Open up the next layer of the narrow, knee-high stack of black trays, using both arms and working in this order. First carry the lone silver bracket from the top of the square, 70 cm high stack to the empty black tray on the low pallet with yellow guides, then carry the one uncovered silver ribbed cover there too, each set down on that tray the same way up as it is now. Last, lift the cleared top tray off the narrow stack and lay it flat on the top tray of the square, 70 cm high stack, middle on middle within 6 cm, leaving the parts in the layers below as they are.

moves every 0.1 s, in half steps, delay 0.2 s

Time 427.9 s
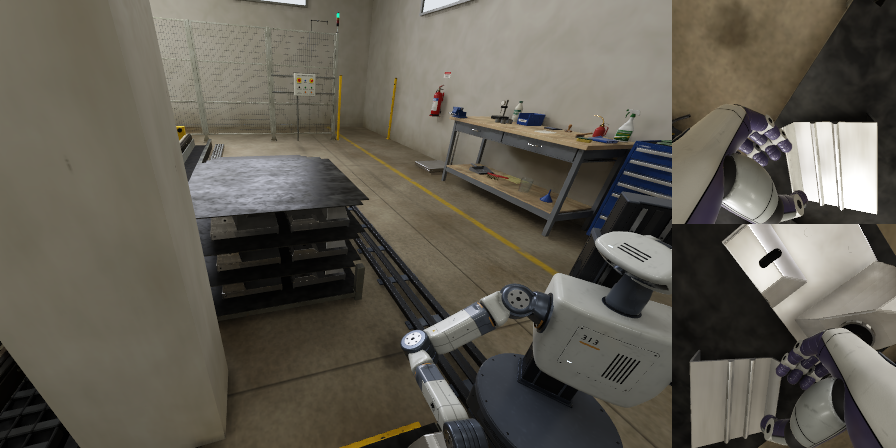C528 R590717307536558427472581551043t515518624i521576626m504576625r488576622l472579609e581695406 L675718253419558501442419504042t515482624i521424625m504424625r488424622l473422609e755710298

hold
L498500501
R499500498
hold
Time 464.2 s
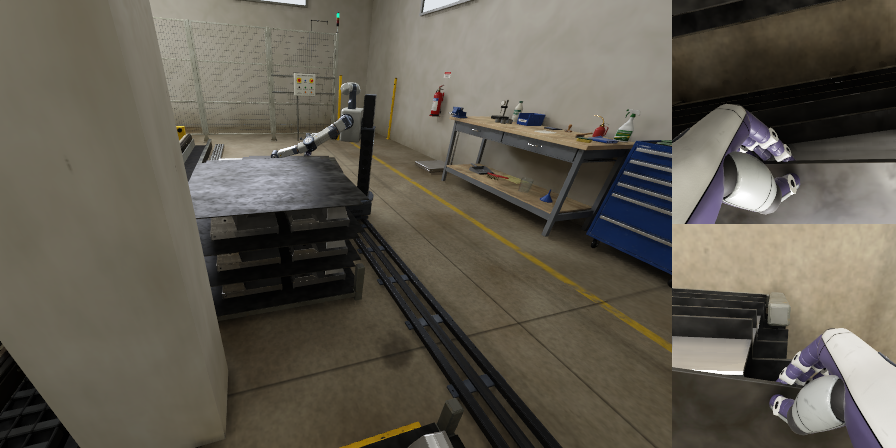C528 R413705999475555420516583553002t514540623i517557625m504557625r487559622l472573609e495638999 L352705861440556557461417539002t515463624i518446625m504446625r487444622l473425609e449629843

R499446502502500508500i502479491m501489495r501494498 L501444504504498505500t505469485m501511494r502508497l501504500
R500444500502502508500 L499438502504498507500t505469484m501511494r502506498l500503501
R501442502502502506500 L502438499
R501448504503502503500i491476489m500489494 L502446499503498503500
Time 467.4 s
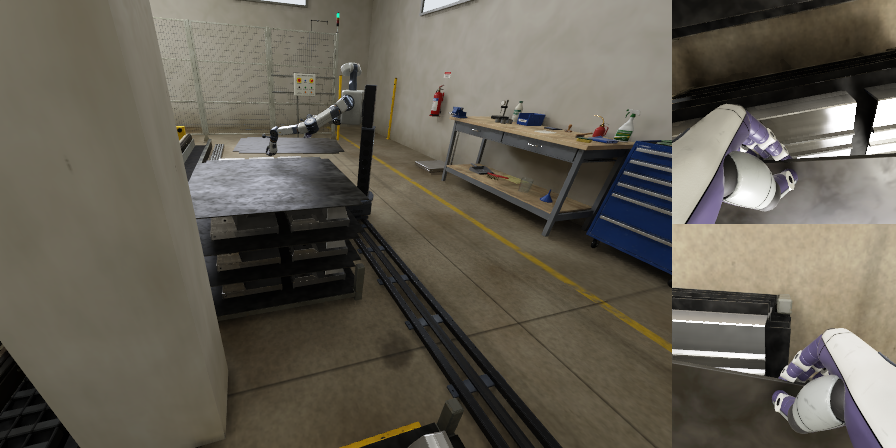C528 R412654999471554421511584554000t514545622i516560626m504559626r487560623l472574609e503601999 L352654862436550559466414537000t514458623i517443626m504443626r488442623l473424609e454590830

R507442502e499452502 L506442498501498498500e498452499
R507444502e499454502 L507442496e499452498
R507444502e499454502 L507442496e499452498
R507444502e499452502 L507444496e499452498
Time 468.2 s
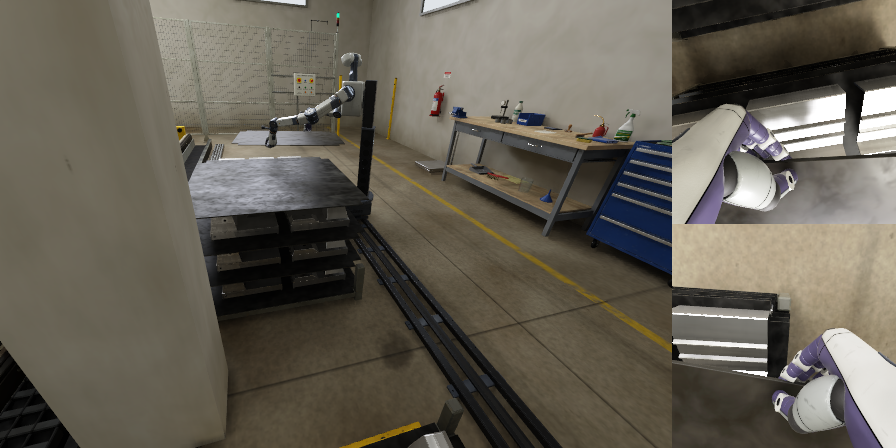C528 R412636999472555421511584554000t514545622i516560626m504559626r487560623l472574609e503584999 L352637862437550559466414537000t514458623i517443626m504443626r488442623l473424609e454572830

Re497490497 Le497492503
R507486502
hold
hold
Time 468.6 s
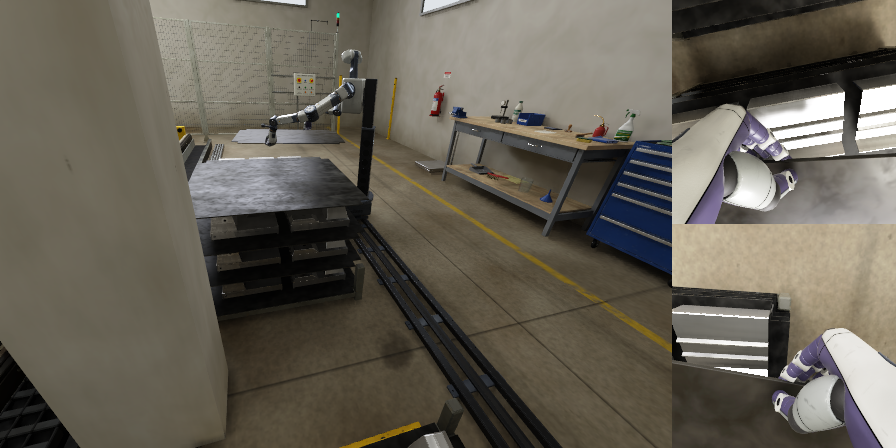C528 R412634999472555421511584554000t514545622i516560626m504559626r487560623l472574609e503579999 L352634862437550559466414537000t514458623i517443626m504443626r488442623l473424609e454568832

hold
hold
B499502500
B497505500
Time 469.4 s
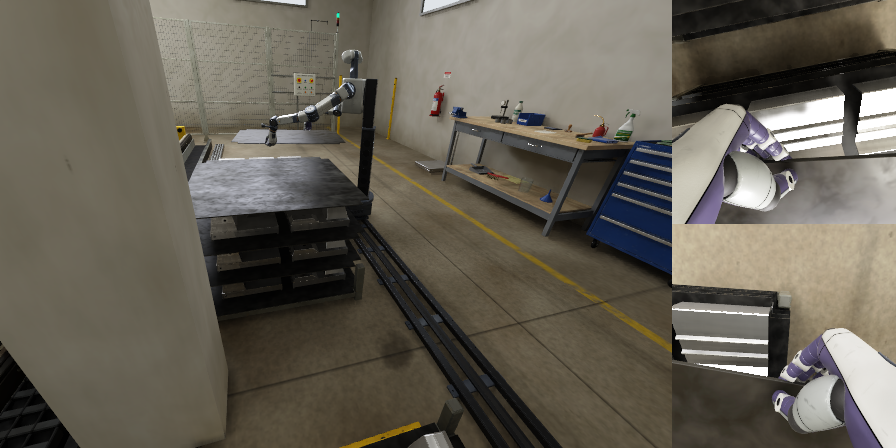C528 R413634999472554421510584554000t514545622i516560626m504559626r487560623l472574609e503579999 L353634859437550559466414537000t514458622i517443626m504443626r488442623l473424609e455568829

B486527502
B484532503
B481535503
B479539504
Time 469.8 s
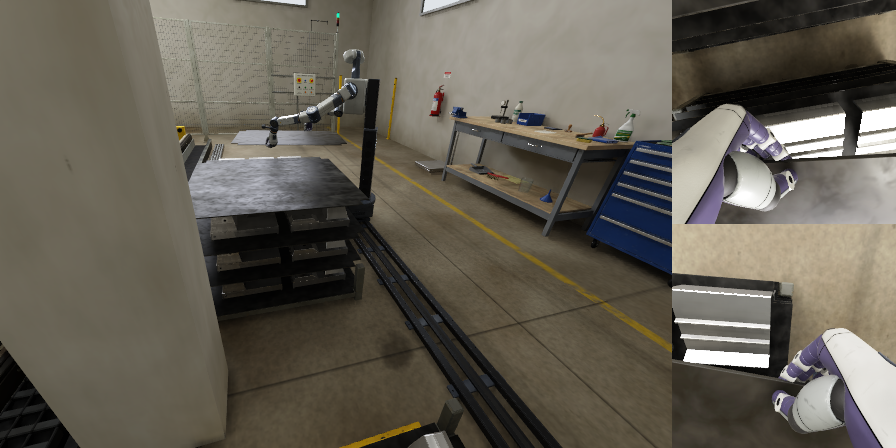C528 R416634999473555421510583554000t514545622i516560626m504559626r487560623l472574609e506579999 L357634846436550558465414537000t514458622i517443626m504443626r488442623l473424609e459568818

B479542504
B477546504
B475550504
B473552505
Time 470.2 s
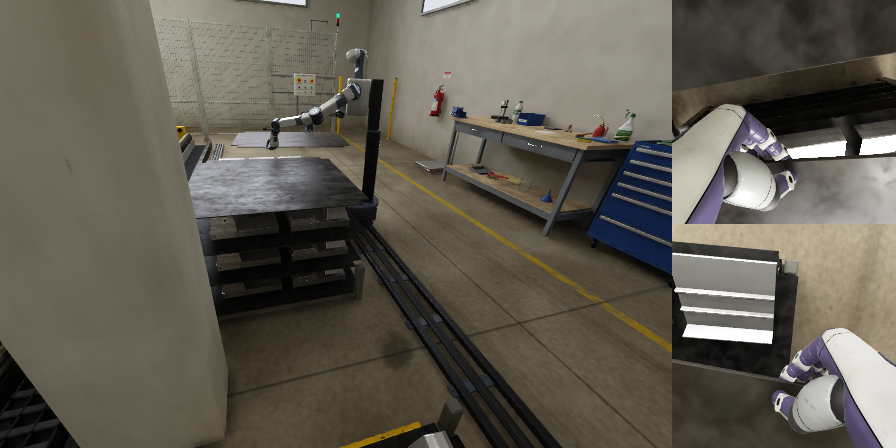C528 R420634999473555421509583554000t514545622i516560626m504559626r487560623l472574609e510579999 L363634825435550557465414536000t514458622i517443626m504443626r488442623l473424609e465568800

B472555505
B472558505
B470561505
B469563506
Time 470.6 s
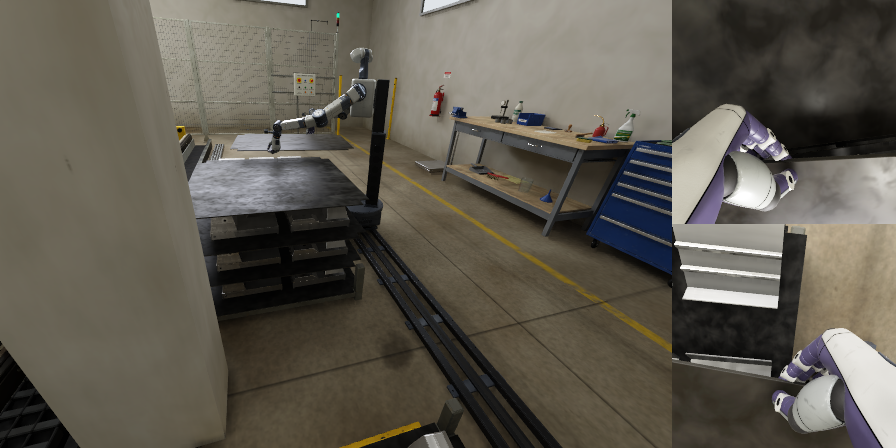C528 R427634978475555420508583555000t514545622i516560626m504559626r487560623l472574609e517579979 L372634797435550557465414536000t514458622i517443626m504443626r488442623l473424609e474568774

B469564506
B470565506
B469566506
B468567506
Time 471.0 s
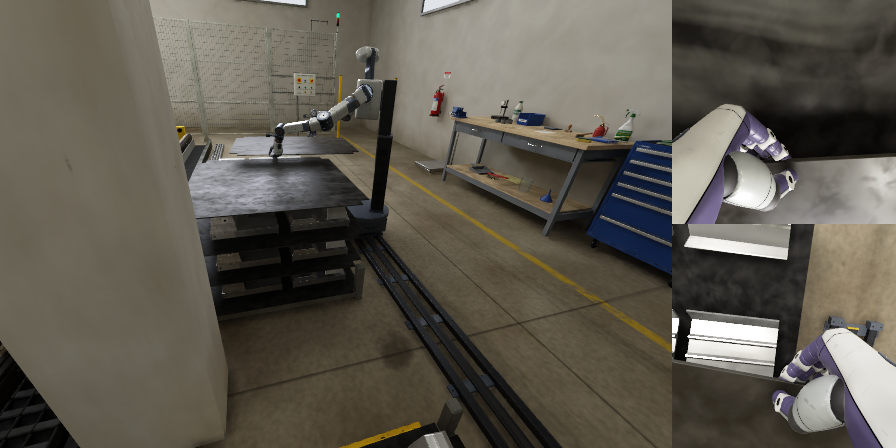C528 R434633946476555420507583555000t514545622i516560626m504559626r487560623l472574609e524579950 L383634765434550556464414535000t514458622i517443626m504443626r488442623l473424609e485568744

B469569506
B470568506
B469569506
B470568505
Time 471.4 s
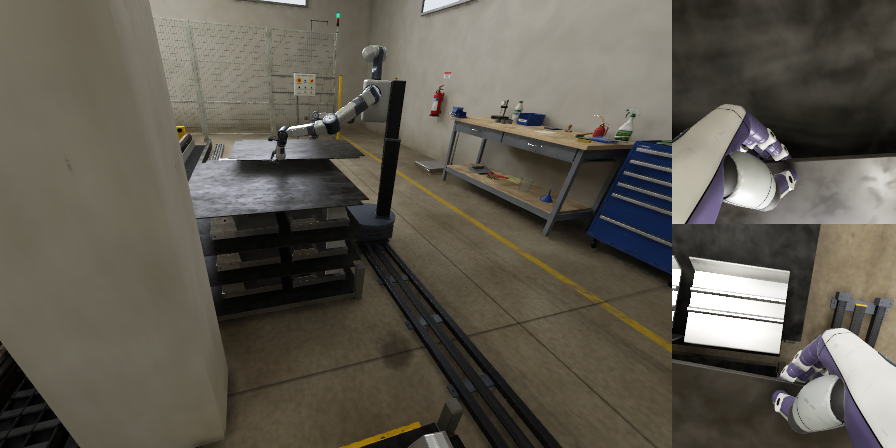C528 R442634913477555419506583555000t514545622i516560626m504559626r487560623l472574609e531579918 L394634731433550554463414534000t514458622i517443626m504443626r488442623l473424609e496568712

B470568505
B471566506
B473565506
B474563506
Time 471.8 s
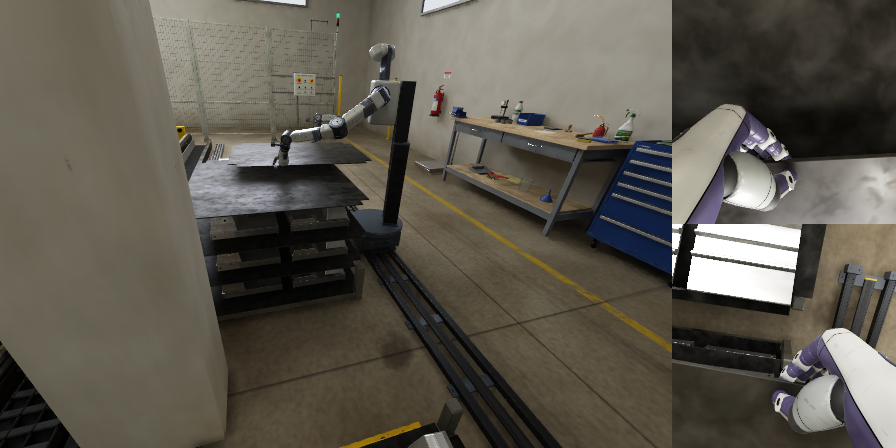C528 R450634880479555419506583555000t514545622i516560626m504559626r487560623l472574609e540579886 L405634697432550553463414534000t514458622i517443626m504443626r488442623l473424609e508568680

B474561505
B475559505
B477557505
B479554505
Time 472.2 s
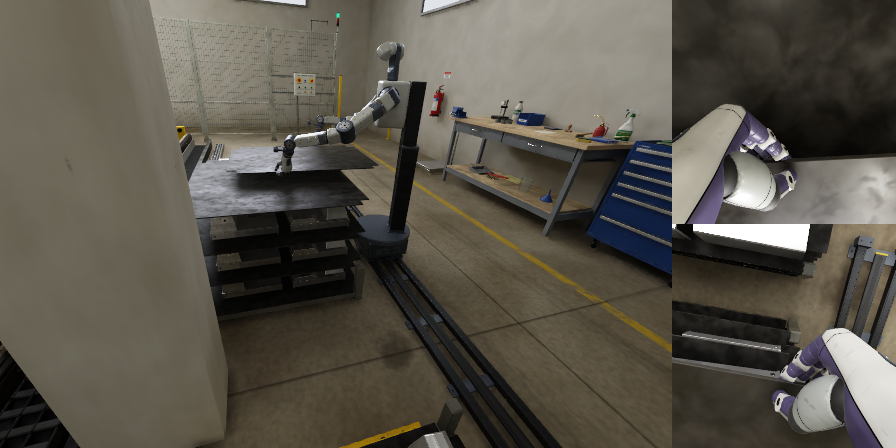C528 R457634849480555419505583555000t514545622i516560626m504559626r487560623l472574609e547579857 L415634665431550552462414533000t514458622i517443626m504443626r488442623l473424609e519568650

B479551504
B481547504
B483544504
B485540503
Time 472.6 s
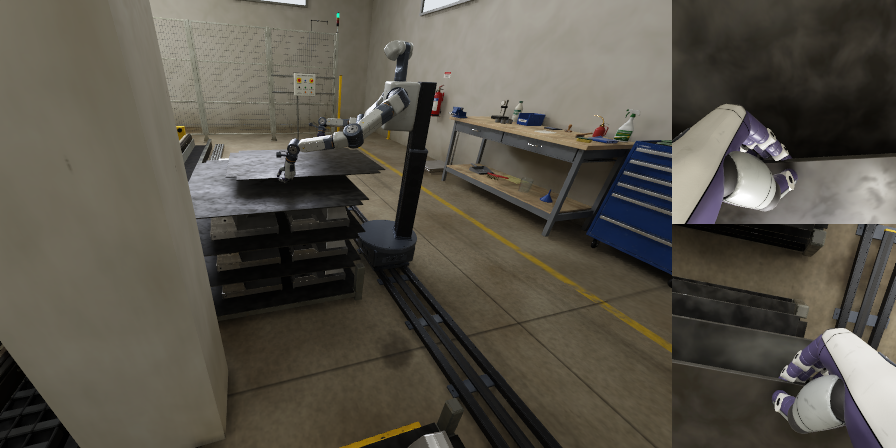C528 R463634823481555419504583555000t514545622i516560626m504559626r487560623l472574609e553579832 L424635639430550551462414533000t514458622i517443626m504443626r488442623l473424609e528568624

B486536503
B487532503
B490528503
B492524502
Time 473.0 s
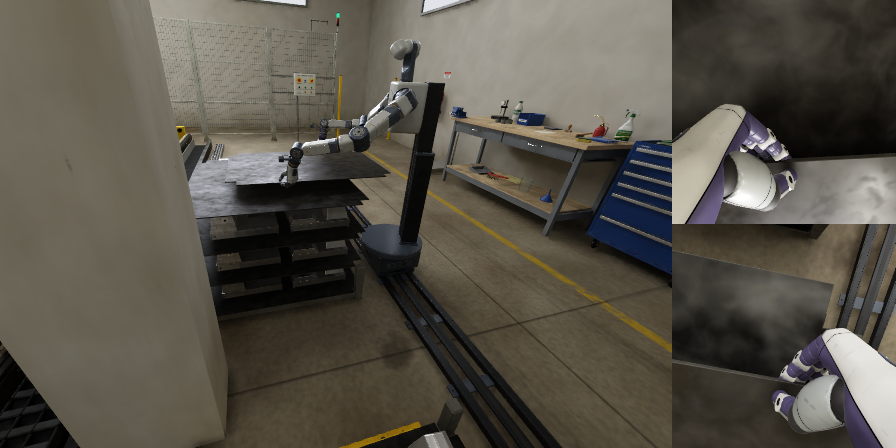C528 R468634804482555418503583555000t514545622i516560626m504559626r487560623l472574609e558579813 L430634620430550550461414532000t514458622i517443626m504443626r488442623l473424609e535568605

B493519501
B494514501
B496509501
B499505501
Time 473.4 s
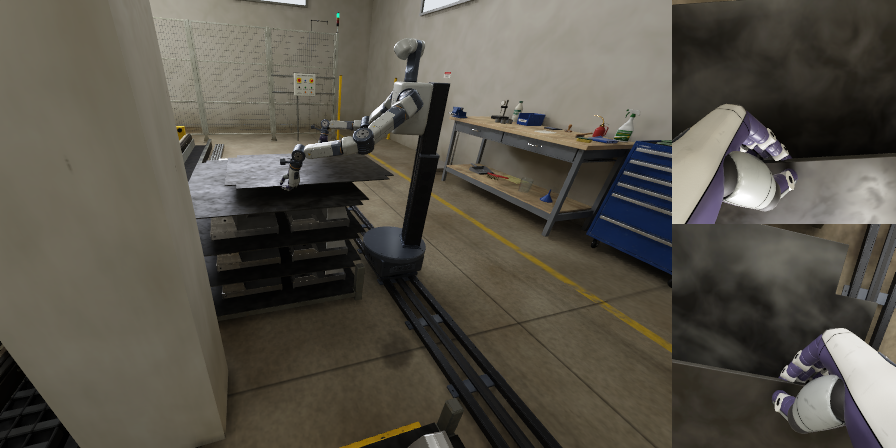C528 R470634794483555418503583555000t514545622i516560626m504559626r487560623l472574609e560579802 L434634609429550550461414532000t514458622i517443626m504443626r488442623l473424609e539568594

hold
hold
hold
hold
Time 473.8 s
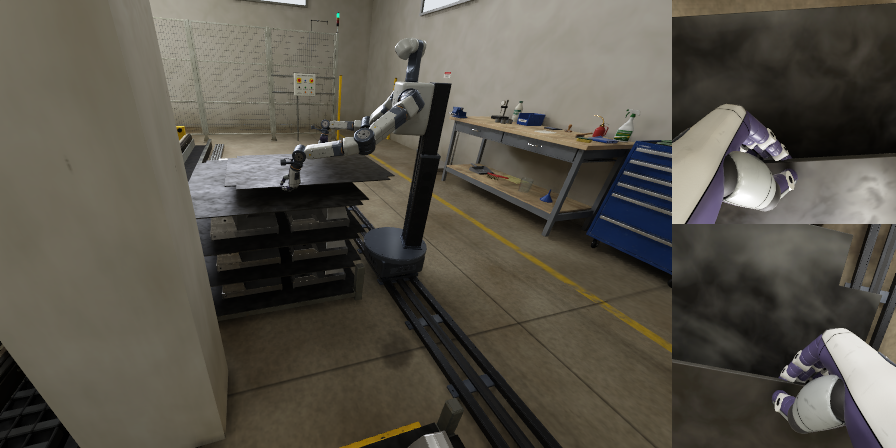C528 R470634792483555418503583555000t514545622i516560626m504559626r487560623l472574609e561579799 L434634607429550550461414532000t514458622i517443626m504443626r488442623l473424609e540568591

hold
hold
hold
hold
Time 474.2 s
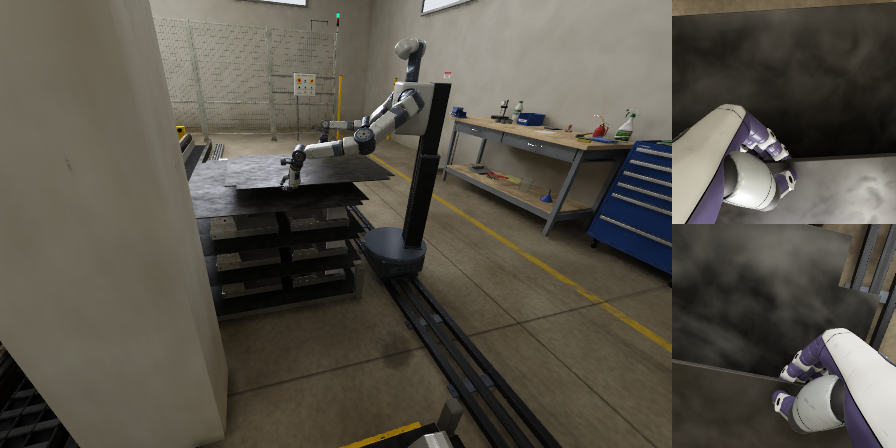C528 R471634792483555418503583555000t514545622i516560626m504559626r487560623l472574609e561579799 L435634607429550550461414532000t514458622i517443626m504443626r488442623l473424609e540568591

hold
R506498506501500502500 L505496503500500500500
R503512510 L498510507
R502526512502502499500 L495524510
R499528511 L490526509
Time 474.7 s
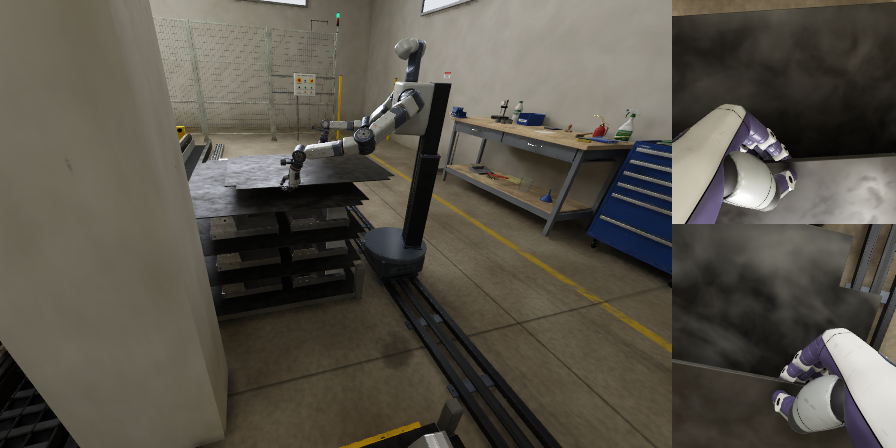C528 R470634792482554418502584555000t514545622i516560626m504559626r487560623l472574609e561579799 L434635607429550550462413532000t514458622i517443626m504443626r488442623l473424609e540568591

R504528507 L497526505499500498500
R506522505502502499500 L503522503
R507514502 L508516500
R504506501 L508508498
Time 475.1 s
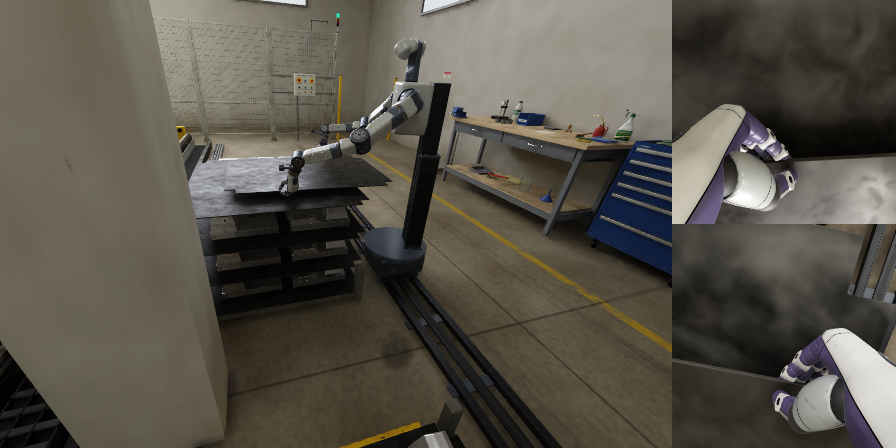C528 R469642794482554418502584555000t514545621i516560626m504559626r487560623l472574609e558579797 L432643609430550551462413533000t514458622i517443626m504443626r488442623l473424609e535570599

R504498501 L506498498
hold
hold
R504492501 L502498499502498499500t504479490i503518493m500509496r500506498l500501500
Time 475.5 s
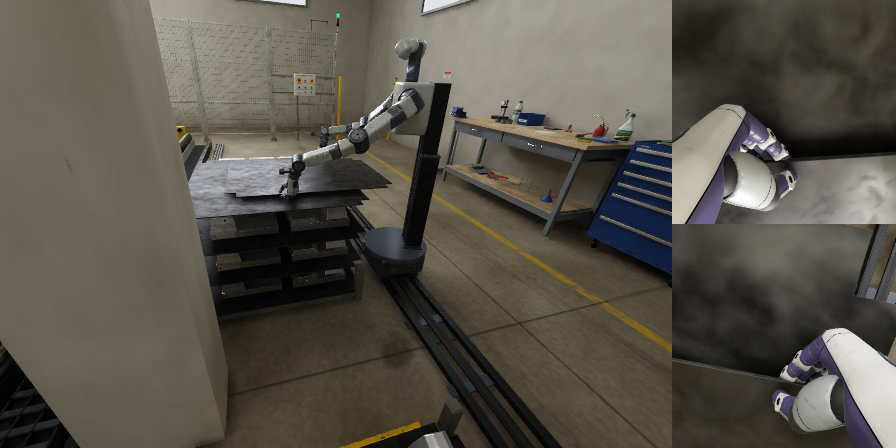C528 R470646794482554418502584554000t514545621i516560626m504559626r487560623l472574609e557579795 L432646609430550551462413533000t514458622i517443626m504443626r488442623l473425609e533570604

L504494499501498498500t501492497i501506498m500503498r500502499
L505490496500498492500t500501500i499499500m500499500r500499500l500499500
L507486489498498486500t500503500i499497500m500497500r501497500l500497500
L517486474495498485500t500505500i499496499m500495499r501496499l500497500
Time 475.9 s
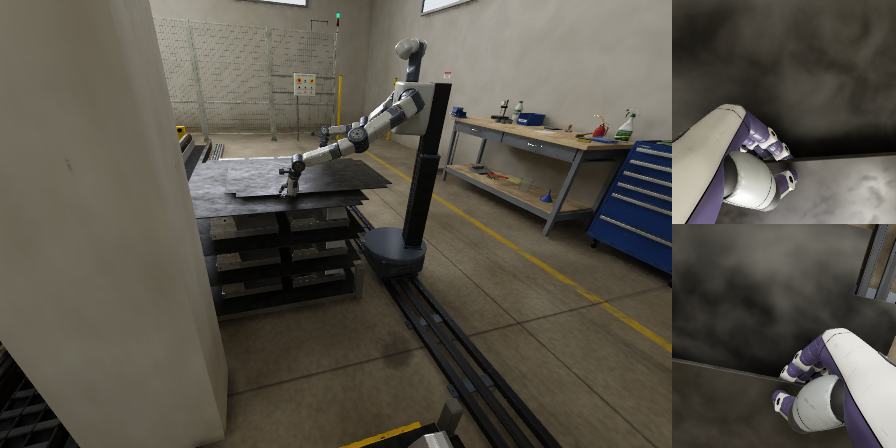C528 R470646794482554418502584555000t514545621i516560626m504559626r487560623l472573609e557579795 L432647609430550551462414533001t515459623i518442626m504443627r487441623l473425609e533570605

L525488459494498487500t500519501i500483499m501485498r500487499l498483498
L532490448495498489500i501484498m501485497r500488498l498483497
R504498501t504520490i503480493m501491496r501495498l500499500 L533496444495498489500t500514501i502488497m501486497r500491498l499485496
R503496503t501507497i502494498m500497498r500498499 L529504451t500506501i504497499m501491496r501495497l501491496
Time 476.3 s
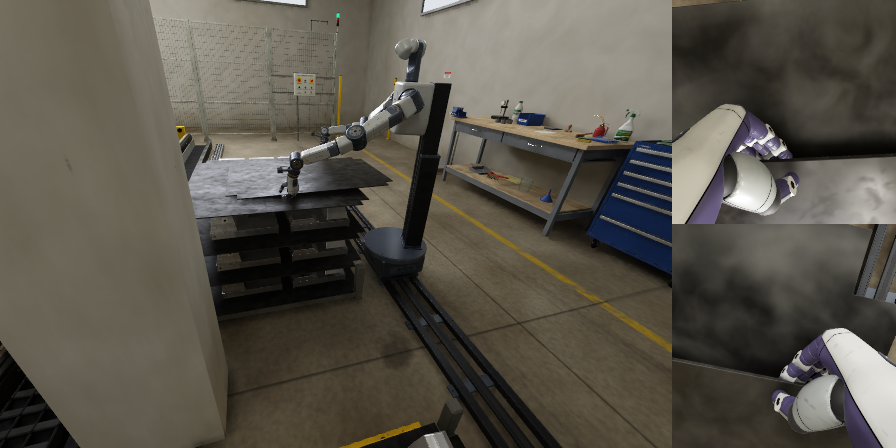C528 R470646794482554418502584555000t515545622i516560626m504558626r487559623l472573609e557579795 L433645607434556549456417535016t515465623i516432626m504435628r488432624l473417609e531567606

R502490506503502497500t500499500i499501500m500502500r500501500l500501500 L518508463494500495500i503503501m501493496r501500497l501492496
R498488501509502495500t500497500i499503499m500504499r500502500l500503500 Li502505501r500503499l502499499
R497492497516502491500t500494500i499504499m500504499r500503499l500503500 Lm500495500r500504501l501501501
R494490494525502486500t500479502i500513499m500512499r500510499l500514500 Lm500497500r500504501l501504502
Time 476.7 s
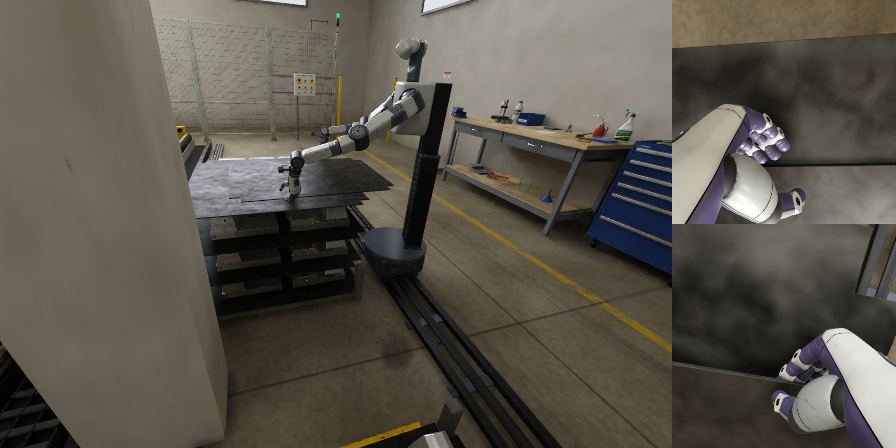C528 R470646793482555418502583555002t515545621i518563627m504560627r486561623l472575609e556579795 L437644600436560547452420536041t514479624i520422625m504424623r488421620l472404606e532567601

R491490492529502485500t500478502i502516498m500521498r500518498l498517498 Lm500497501r500503501l501505502
R489492497527502486500t500481502i503515498m501519497r501515498l499515497 Lm500498501l500503502
R489500505524502489500i504509498m501512496r502507497l500507497 Lm500498502l499505502
R489502524519502492500i503499501m502508497 L506510498l499506502
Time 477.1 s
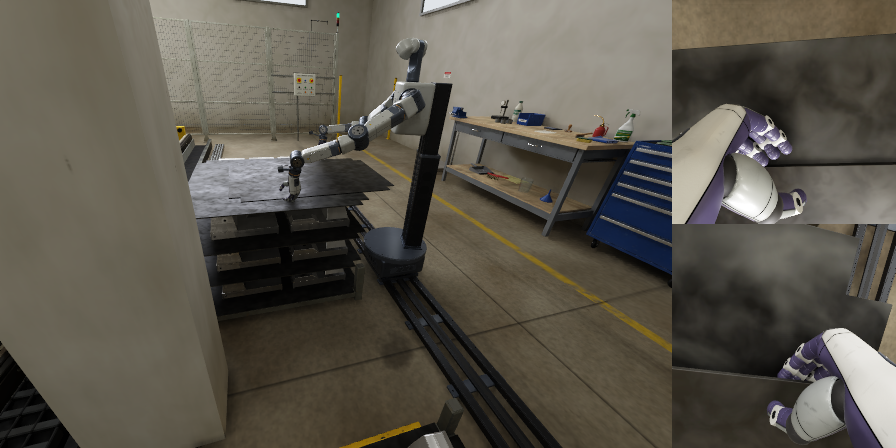C528 R469645793485566427508575566030t514528623i517575625m503571627r486575623l473589609e555578794 L437644600436561547452421537039t515480625i521426625m504425622r488425621l473407607e532566602

R489502539515502495500i502496501r502498499l500500499 Lm500497503l499505501
R491502545513500496500i501496502l499498501 Ll499505500
R492500542511500497500t501499500i501497501r500497500l499497501 Lm500497503l500507500
R496500528m501506500r500496500l499495502 Ll500507500
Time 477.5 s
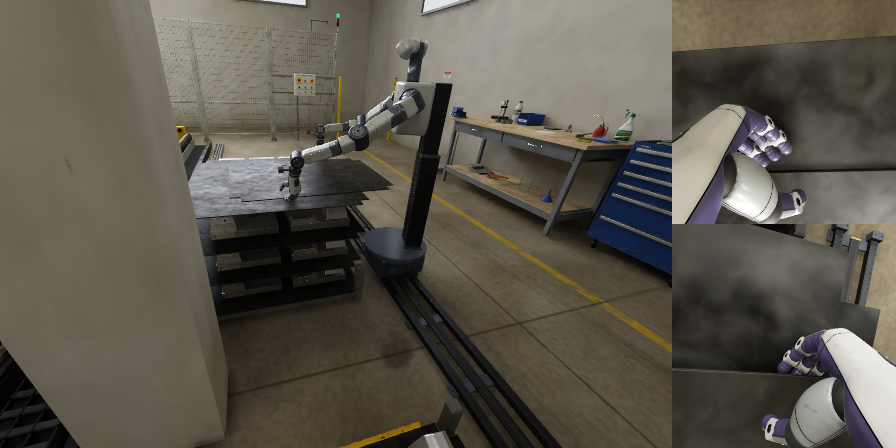C528 R466645794488575436512566575044t514519624i521578625m504577624r488583620l473598605e550576792 L437644599436561547452421537038t515480625i521426625m504426624r488426622l472413609e532567602

Rr500494500l499494503 Ll500507500
Ri500499500m501505501r500493500l498492503 Ll500505500
R503498510m501505501r500492500l498491503
Ri499500500m501506501r500491500l498491503
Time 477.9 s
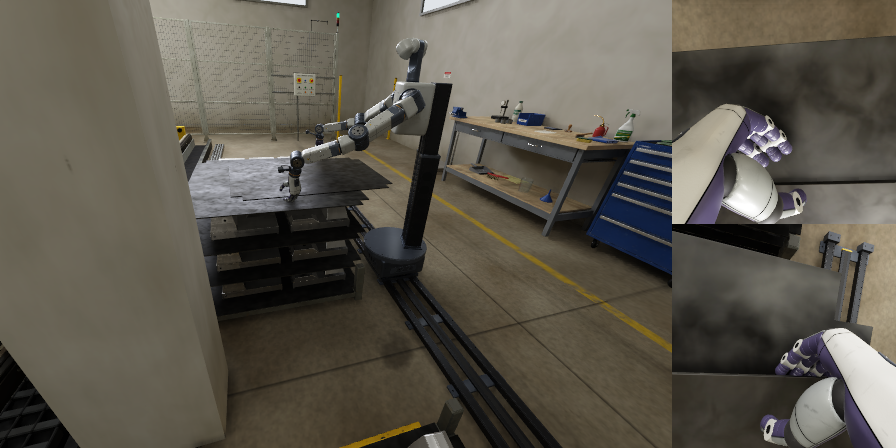C528 R465646799488578439513563577043t515518624i522575626m504577624r488582621l473597606e547573791 L437644600436561547451421537038t515480625i521426625m504426626r488426622l472421609e532566602

R500498508506494498500m501506501l498490503 L508506500
R498498509508488498500r500492499l499489504 L512502498
R495498512512478498500m500508502r500492498l499489503 L517496495502498501500m499498500
R494498514516472497500i500502500l500489503 L521488494
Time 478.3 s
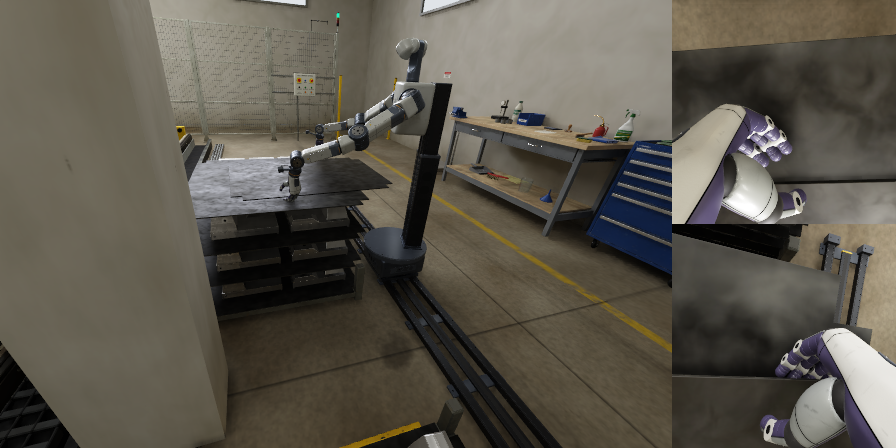C528 R465646799489579439512562578041t515518624i521574626m504574624r488579622l473592608e547573791 L437644600436561547452421537039t515480625i521426625m504425626r488426622l472424609e533567601

R494498516516468497500i500503500l500490502 L524482495501498502500m500501499
R496498522516468497500m501509501r501492498 L524480497501498502500m500502499
R500496529512470498500i500504500l500501500 L526478496503498503500m500502499e535496452
R507500529506472498500i500501500r500501500l500507499 L525478494503498503500m500502500
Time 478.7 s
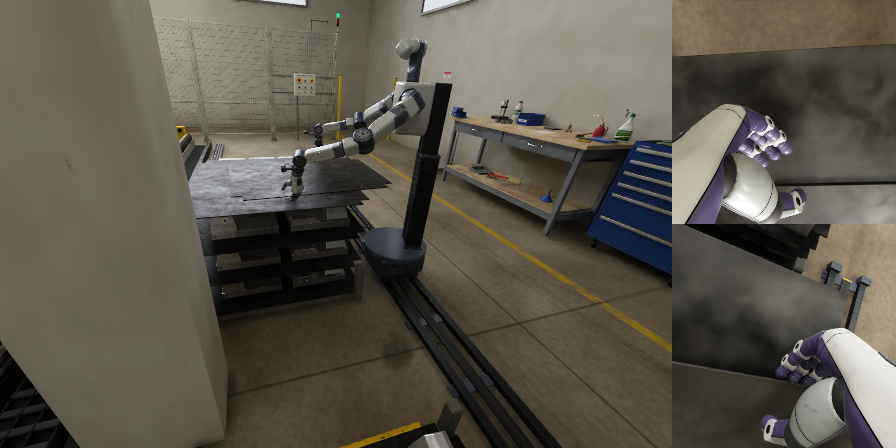C528 R464647801499583445498555583041t515518624i521574625m504574625r487578622l473582611e545571789 L441642599435560547452420536039t515479625i521426625m504424626r488426622l472424609e539569593

R517494537498482499500t500504501i500495500m499496500r500497501l500503498 L520482496
R528484544491496498500t500504500i500495500l500502498 L511488501
R543476554485508498500t500504500i500495500m499494499r500497501e537506545 L506488505500502500500
R558472560480518498500t500505500i500495500m500494499r500496500l500498499 L504486507500504500500
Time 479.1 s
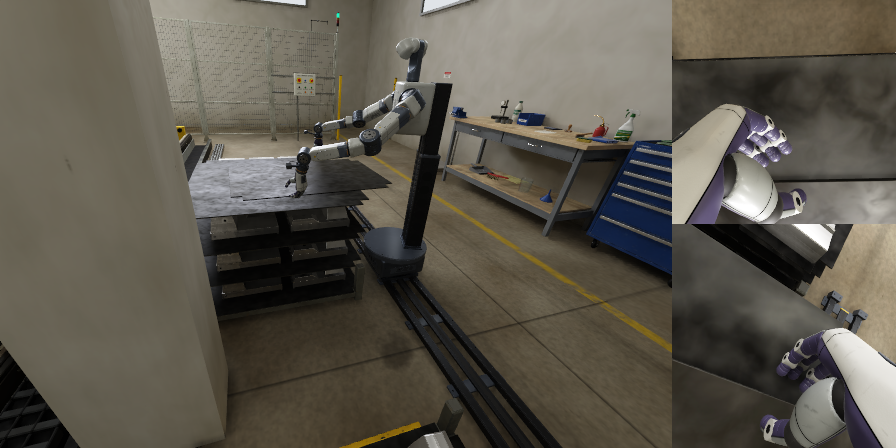C528 R465645807509586449483552584045t515518624i521576625m505581626r488571621l473584611e543568790 L446638598433558546453419534038t515479625i521426625m504426626r488426622l472424609e546568584

R564476552480526498500i500495500m500494499r500496500l500495500 L506488506500504500500
R561488529489532499500i500495500m500495500r500495500l500495500 L507486508500506500500
R558500512494536500500t499504500i500495500m500495500r500496500l500495500 L509486508
R558504505496540501500t499504500i500495500m500496500r500496500l500495500 L507486508500506500500
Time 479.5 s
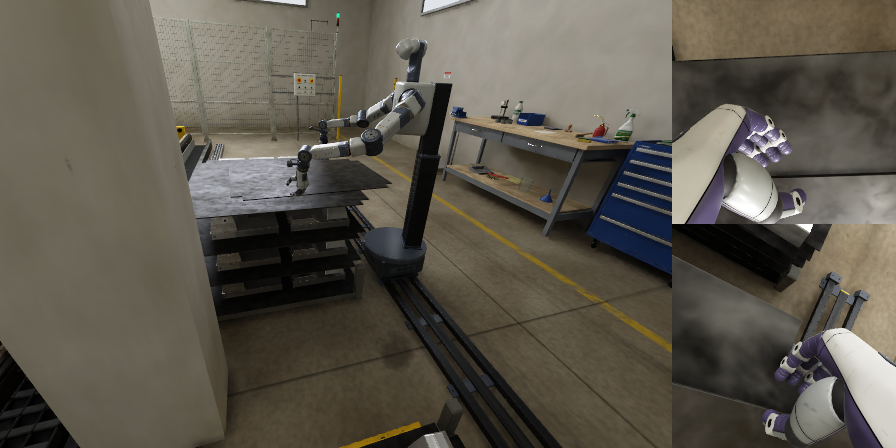C528 R476640818504579439492561579032t516524624i521569625m504573625r488566621l473581609e553570801 L447635599434558548453419535038t515479625i521426625m504426626r488426622l472424609e547567582

R556502506498540501500t500504500i500495500m500495500r500495500l500495500 L509484508500506500500
R556502506498540501500t500504500i500495500m500495500l500495500e575518527 L510482512500506500500
R556502506498538501500t500504500i500495500m500496500r500496500l500495500e572516522 L510482512499506498500
R556504506496538501500t500504500i500494500m500495500r500495500l500495500 L510482512499506498500
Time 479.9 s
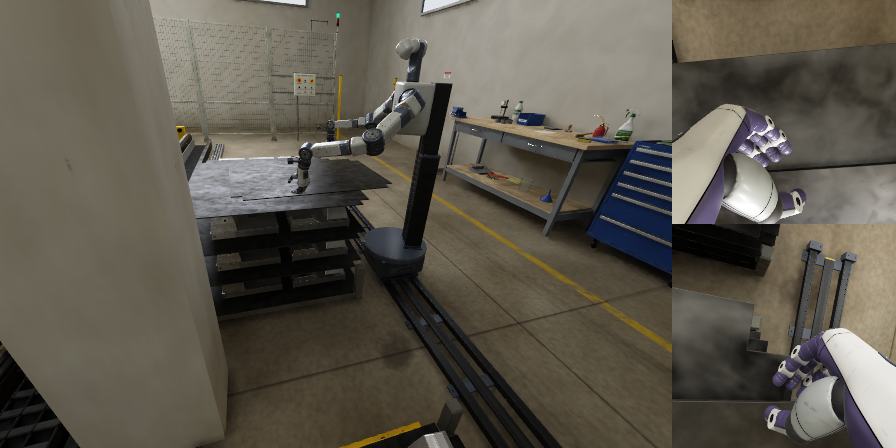C528 R487640820487577438513563576022t515528624i521563625m504568625r488561621l473575609e570575809 L449632601436559550455419537038t515479625i521426625m504426626r488426622l472424609e548567580

R556504506496538501500t500505500i500494500m500495500l500495500 L510480512500506500500
R556504504496540501500t500505500i500494500m500495500r500495500l500495500 L510478512500506500500
R554502505498538499500t500505500i500494500m500495500r500496500l500495500 L510478512500508500500
R554502505498538499500t500505500m500495500l500495500 L510478512500508500500
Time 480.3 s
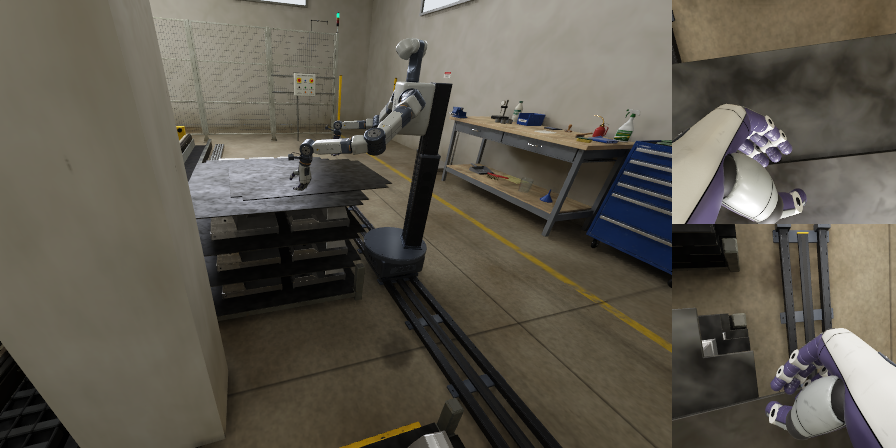C528 R497641822470576443533565569011t515533625i521556626m504562625r488555622l473569609e585577814 L451628603439559552456419539038t515479625i521426625m504426626r488426622l472424609e550565578

R554502505498538501500t500505500m500495500l500495500 L510480512500508500500
R556504504498540501500t500505500m500495500l500495500e564500504 L510480514499506498500
R556504504496540501500t500505500m500495500l500495500 L510478514499506498500
R555504502496538501500t501510497i500495498m500498499l500491500 L510478514500506500500
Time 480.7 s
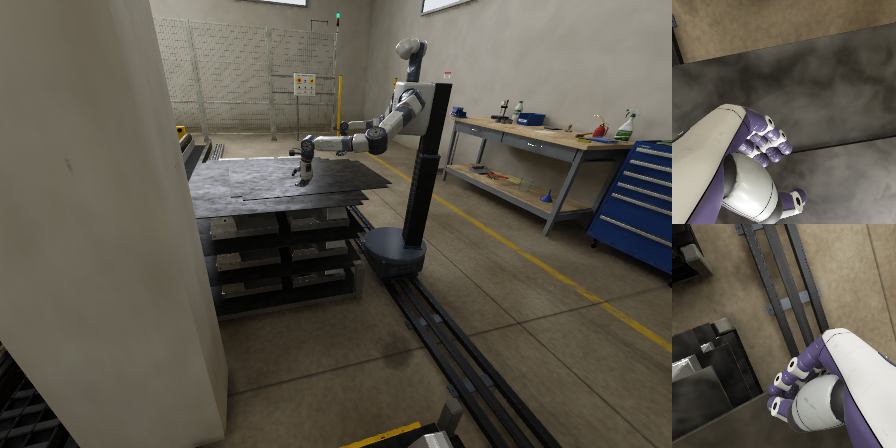C528 R508641823455576452550566557000t515539625i521551626m504556625r488551622l472563609e598576817 L453624606441559555458419542038t515479625i521426625m504426626r488426622l472424609e551564576

R553504503498538501500t502520491i499489495m500496497l500493500 L510478514500508500500
R553504503498538501500t503525488i499486493m500495497 L510480512500508500500
R553504503498538501500t505534481i498479490m501492496 L510478512500508500500
R553504503498540501500t505531482 L510478514500506500500
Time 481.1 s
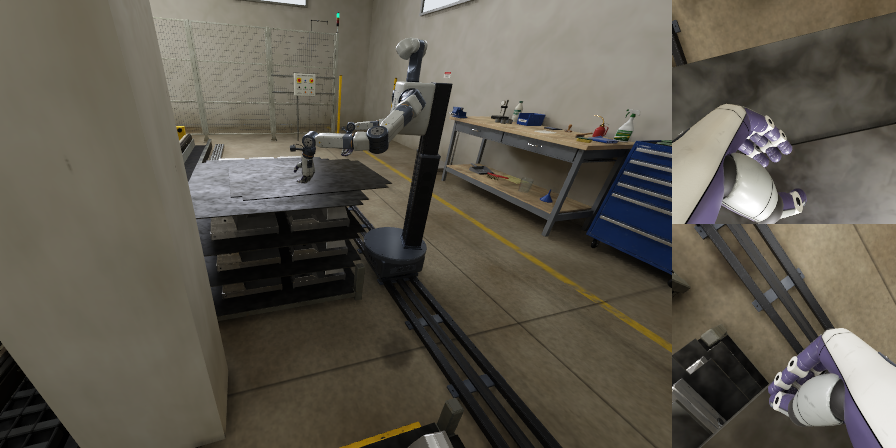C528 R518642824443574465563567540000t515544624i521552626m504551624r488551622l472554609e610575817 L455620609444560558459420544038t515479625i521426625m504426626r488426622l472424609e552562575

R558504499498536499500i496480490e556506483 L510478514500506500500
R570508491499528496500t506527484e563504479 L510480512500508500500
R583512479502514493500e568494482 L510480512499508498500
R593516468503498489500e571484485 L510480512499506498500
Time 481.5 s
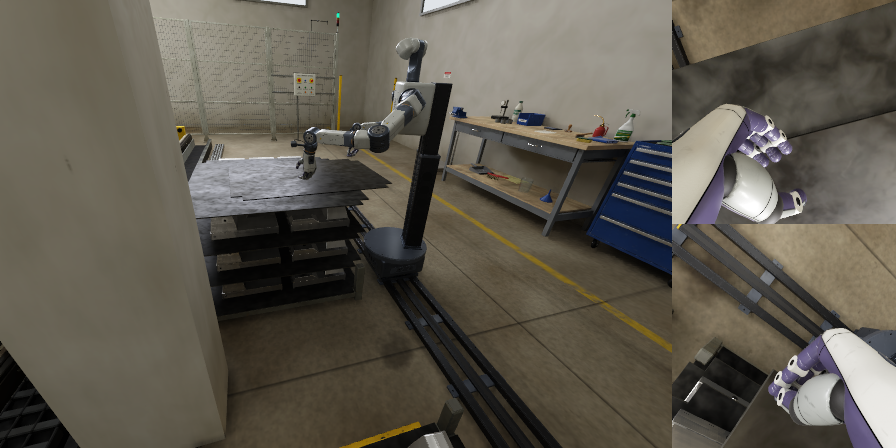C528 R529643825435574481571567520000t513549622i521552626m504551624r488551622l472553609e622576815 L457615612447560560461420546038t515479625i521426625m504426626r488426622l472424609e553561573

R599520460504486486500e569478485 L510480512500506500500
R598520458504482484500e564474485 L510482512500506500500
R593520447502484487500 L510482512500506500500
R578516433503486489500 L507484510500506500500
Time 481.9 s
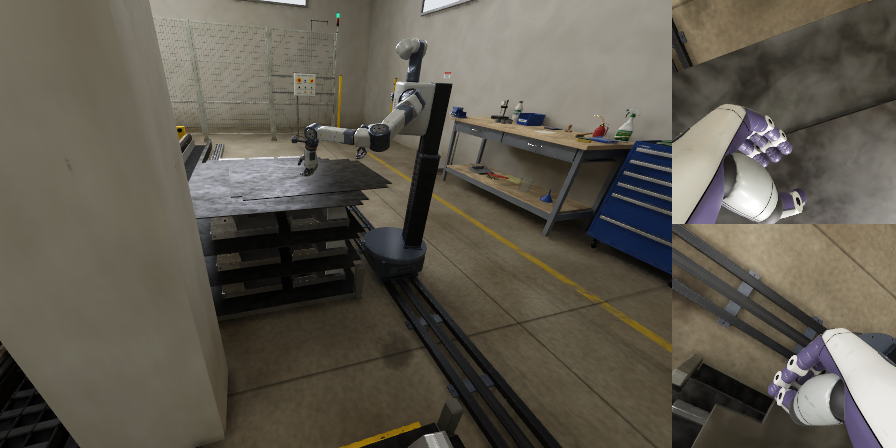C528 R548646820440578484576562520000t513549622i522551626m504551624r488551622l472553609e636573812 L460611614450560562463420548038t515479625i521426625m504426626r488426622l472424609e553560572

R560514415502488493500 L507484508500506500500
R544512403501490498500 L507484508499506498500
R533512396500492500500 L507484508
R532512392498492501500 L507486508500504500500
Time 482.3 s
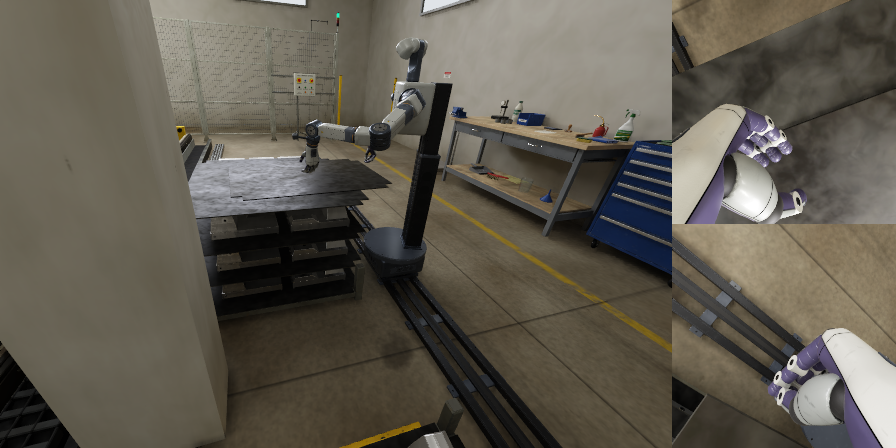C528 R565649806448583480578556529000t513549622i522551626m504551624r488551622l472553609e647569808 L461608616453560564465420549038t515479625i521426625m504426626r488426622l472424609e553559572

R532512392498492499500e522524462 L507488508500504500500
R532512392499492498500 L507488508500504500500
R529512397500492500500 L507488508500504500500
R527510404500492500500 L506490506500504500500
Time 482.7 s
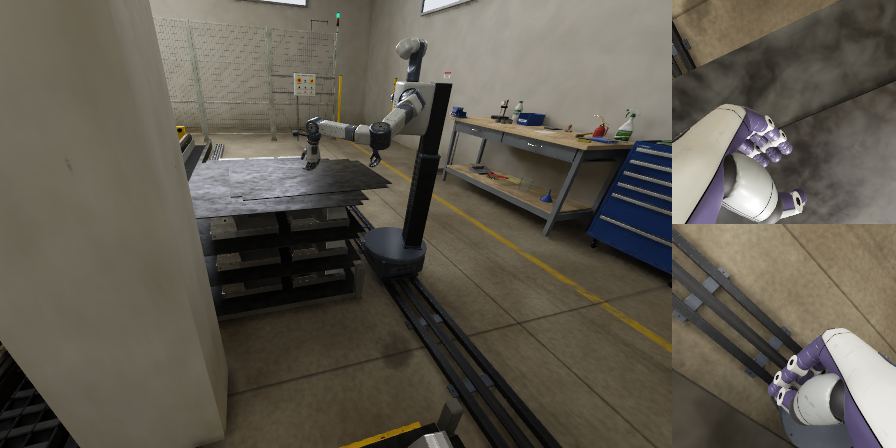C528 R572652785450583477576556534000t513549622i522551625m504551624r488551622l472553609e652572801 L463605618455561565466421551038t515479625i521426625m504426626r488426622l472424609e553558571

R524508415500494500500 L504490507500504500500
R519506432500494500500e489506505 L504490505500504500500
R514506450e457488557 L504492505
R508504479e457484559
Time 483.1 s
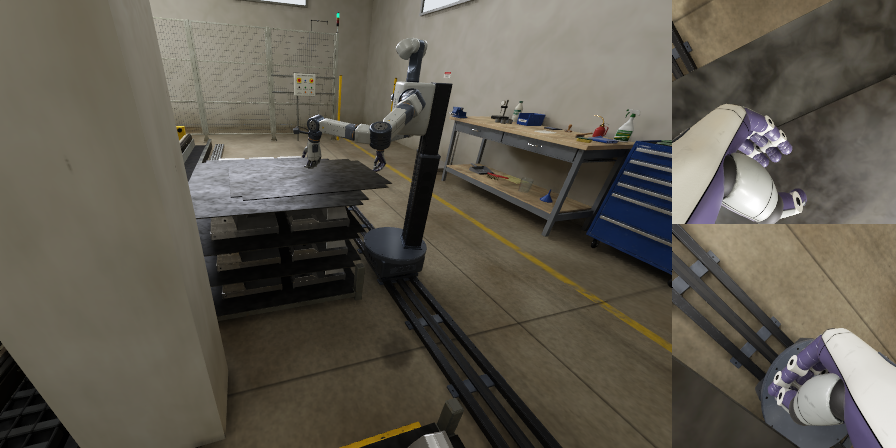C528 R578654765451583475574555538000t513549622i522551625m504551624r488551622l472553609e655577793 L464603619457561567468421552038t515479625i521426625m504426626r488426622l472424609e553557571

Re480490529
hold
hold
hold
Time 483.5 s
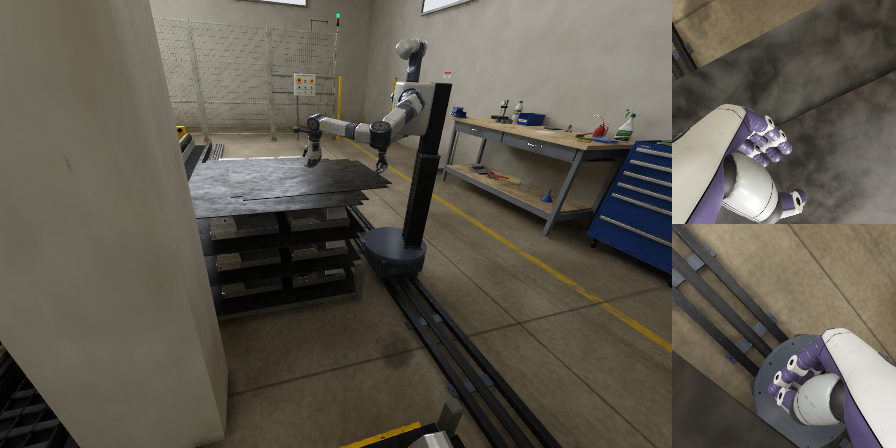C528 R580655759451583474574555539000t513549622i522551625m504551624r488551622l472553609e649576801 L465602620458561567468421552038t515479625i521426625m504426626r488426622l472424609e553557571

R500500500
R493500498
R478500490500498500500
R461500481500496500500
